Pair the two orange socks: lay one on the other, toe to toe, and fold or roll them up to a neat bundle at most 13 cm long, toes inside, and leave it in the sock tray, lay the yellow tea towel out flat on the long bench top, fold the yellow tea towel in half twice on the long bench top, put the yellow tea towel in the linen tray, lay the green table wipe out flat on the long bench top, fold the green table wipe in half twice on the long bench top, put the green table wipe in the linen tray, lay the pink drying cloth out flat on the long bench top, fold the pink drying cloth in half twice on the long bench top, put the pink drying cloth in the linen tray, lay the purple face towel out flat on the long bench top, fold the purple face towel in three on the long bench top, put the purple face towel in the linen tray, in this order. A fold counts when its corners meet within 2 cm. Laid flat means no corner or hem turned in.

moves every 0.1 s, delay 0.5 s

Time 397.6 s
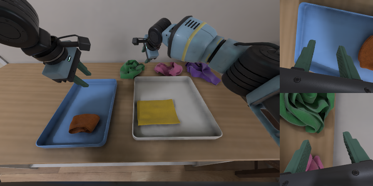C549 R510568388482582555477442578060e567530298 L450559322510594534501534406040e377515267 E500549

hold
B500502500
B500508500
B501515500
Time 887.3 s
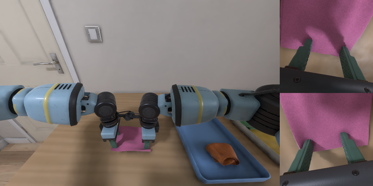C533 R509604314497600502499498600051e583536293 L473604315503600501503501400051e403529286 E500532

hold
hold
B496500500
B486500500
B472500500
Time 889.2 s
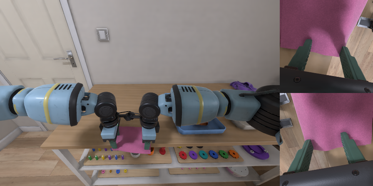C533 R509604313497600501499499600052e583536293 L473604315502600501503501400052e403529287 E500532

hold
hold
hold
hold
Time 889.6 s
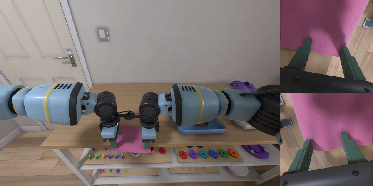C533 R509604313497600501499499600052e583536293 L473604315502600501503501400052e403529287 E500532

R500501499 L500502498
R500502499500499501500 L500502496500500499500
R500502499 L500502494
R500501498 L500502494
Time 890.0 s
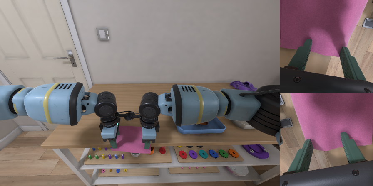C533 R509604313497600501499499600052e583536293 L473604315502600501503501400052e403529286 E500532

R500501498499500500500 L500502495499500500500
R500500498 L500501495
R500496496 L500497494
R501492493500500500508 L499494494500500500508
R501493489505500500500 L500494491505500500500
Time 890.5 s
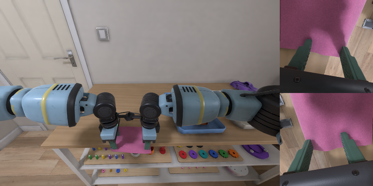C533 R509604313496600501498499600052e584536293 L474604313503600501503501400052e402529286 E500532

R501497486511500500504 L501496487510500500508
R500500487515500500500 L501499487514500500500
R500501491516500500500 L500501491516500501500e499490497
R500504495516500500500 L500504495517500501500
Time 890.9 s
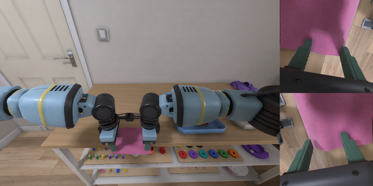C533 R509603311496600500498500600053e584535292 L474604311503600501503501400052e401528285 E500532

R500506498517500500500 L500505498517500500500
R500507500517500500500 L500506499517500500500
R500506502517500500500e492498502 L500506501517500500500
R500506503517500501500 L500506502517500500500e509505506
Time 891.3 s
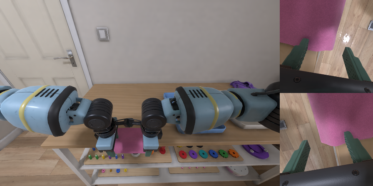C533 R510602306496598520498480598064e586532291 L474603306503598520503520402064e400525283 E500532

R500505503517500500500 L499505503517500501500
R500503503517500500500 L500503505517500501500
R501507502516500500500 L500507503516500501500
R500504504517500501500 L500504504517500500500
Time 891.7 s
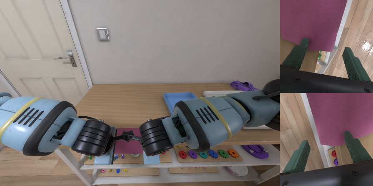C533 R510604305496591542498458591064e583531292 L474605305502591542502542409064e401526284 E500532

R499503504517500500500 L500503504517500500500
R499503504517500500500 L500502504517500500500e517515508
R500502504516500500500 L500502504517500500500
R500502503513500500500 L500502504513500500500
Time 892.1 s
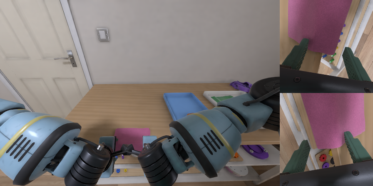C533 R510607307496577563499437577064e578533293 L473608307502578563502563422064e406530288 E500532

R499501502509500500500 L500501503508500500500
L500500501504500501500
hold
R501500500500500500500
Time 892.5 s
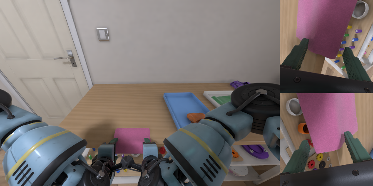C533 R510609309495557582499418557064e571538295 L474609309502557582502582443064e412537291 E500532

hold
R500501501500500500508 L500500501500500500504
R500503504 L500500504
R501504507500500500504 L499500507
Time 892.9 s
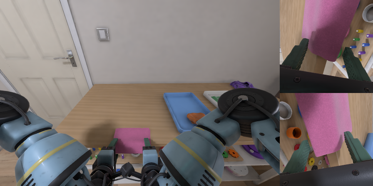C533 R509609309495550586499413550064e568540295 L474609310502550587502587450064e414539292 E500532

R501503510 L499500508
R500502510500500500494 L500500507500500500494
R500500507 L500500504
R500498502500500500486 L500499501500500500492
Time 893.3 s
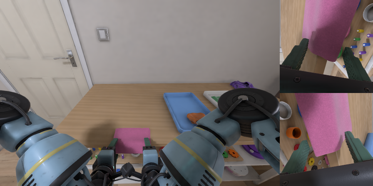C533 R509609310495550587499413550072e568540295 L474609310502550587502587450068e414539292 E500532

R500496498 L500497498
R500496494500500500490 L500496495500500500491
R501496493 L500496494e502496501
R500496492500500500490e497496500 L500496495500500500491
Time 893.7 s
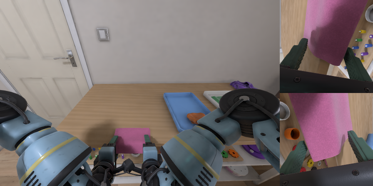C533 R510610313495550587499413550070e569540295 L473609313501550587502587450062e413539291 E500532

R500496494 L500496495
R499496495500500500490 L501496495500500500490
R500497494 L501498495
R500495495500500500490 L500497496500500500492
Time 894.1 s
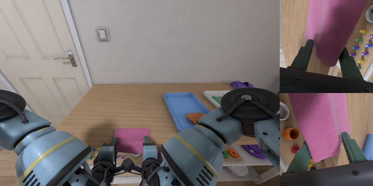C533 R510609312495550587499413550051e570539295 L473607312501550587502587450045e413538291 E500532

R500496496 L500498497
R500497496500500500490 L500498498500500500491
R500498497 L500499498
R500499497500500500494 L500500498500500500495
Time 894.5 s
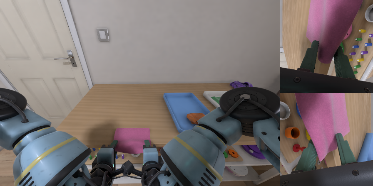C533 R510608310495550586499413550031e569539295 L474607310501550587502587450026e414537292 E500532

R500500497500500500494 L500501497500500500495
R501501498 L500502497
R501501499
hold
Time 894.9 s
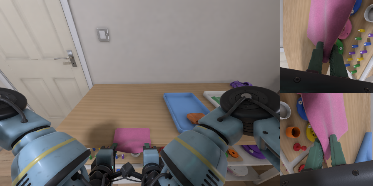C533 R510606308495550586499413550011e568538295 L474605309502550587502587450011e414537292 E500532

R500500500500500500490
hold
hold
hold
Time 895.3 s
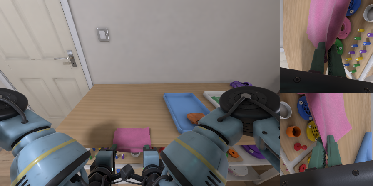C533 R510606307495550586499413550006e568539295 L474606308502550587502587450008e415538292 E500532

hold
hold
R500492503498500500500 L500492502498500499500
R500484506496500500500 L500484505496500499500
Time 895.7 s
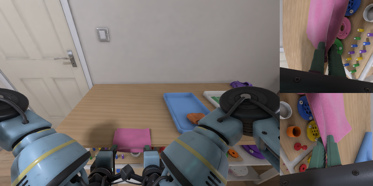C533 R510606307495550586499413550005e568539295 L474606308502550587501587450008e415538292 E500532

R500476509494500500500e516475496 L500477508494500500500
R500472512493500500500 L500473510492500500500
R500470514492500500500 L499471513491500500500
R500471515492500500500 L499471516492500500500e484469485
R501474517492500500500 L499474518492500500500
R500474519492500500500 L499474519492500500500
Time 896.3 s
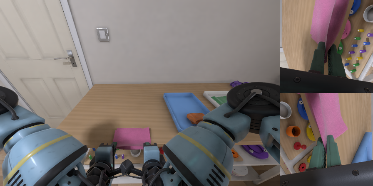C533 R510597309495556583499417556005e572531294 L474597310502556583502583444005e410530289 E500532

R500477521491500500500 L500476520492500500490
R500475523492500500500 L500474522492500500500e488496491
R499475524493500500500 L499475522492500500500
R499474524493500500500 L498477522493500499500
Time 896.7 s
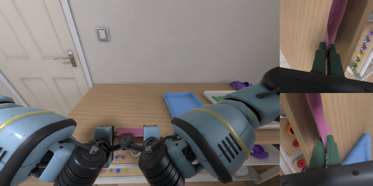C533 R510588316495564577499423564005e581523291 L473589316502564577502577436005e403520284 E500532

R499475524493500500500 L499476523494500499500
R498480524493500500500 L500478524493500500500
R499482526493500499500 L500481527492500500500
R500483527493499500500 L499483529493500500500
